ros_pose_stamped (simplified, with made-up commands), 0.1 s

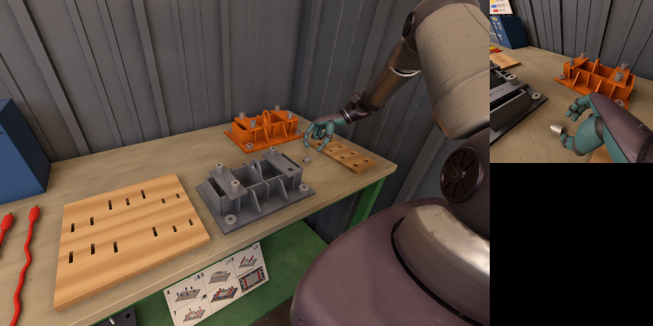R 543 -291 35, -18 53 -83, 95 32 0, 32, tips 15 24 124, 24 70 125, 6 70 125, -10 41 66, -22 39 60. Base. Camera 60 273 434, 71 -42 -56, -50 -87 1
pose: {position: {x: 0.5427, y: -0.2909, z: 0.0352}, orientation: {x: -0.558, y: -0.776, z: -0.172, w: 0.238}}
gripper: {position: 0.0317}
thumb: {thumb_x: 0.0148, thumb_y: 0.0236, thumb_z: 0.1243}
index: {index_x: 0.0241, index_y: 0.0702, index_z: 0.1255}
middle: {middle_x: 0.0062, middle_y: 0.0703, middle_z: 0.1255}
ring: {ring_x: -0.0097, ring_y: 0.0406, ring_z: 0.0662}
little: {little_x: -0.0216, little_y: 0.0388, little_z: 0.0596}
base: {forward: 0.0000, left: 0.0000, turn_left: 0.000}

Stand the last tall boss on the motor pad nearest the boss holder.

pose: {position: {x: 0.5433, y: -0.2868, z: 0.0249}, orientation: {x: -0.559, y: -0.741, z: -0.222, w: 0.299}}
gripper: {position: 0.0315}
thumb: {thumb_x: 0.0148, thumb_y: 0.0237, thumb_z: 0.1244}
index: {index_x: 0.0237, index_y: 0.0702, index_z: 0.1261}
middle: {middle_x: 0.0061, middle_y: 0.0704, middle_z: 0.1255}
ring: {ring_x: -0.0097, ring_y: 0.0406, ring_z: 0.0664}
little: {little_x: -0.0215, little_y: 0.0387, little_z: 0.0601}
base: {forward: 0.0000, left: -0.0001, turn_left: 0.000}
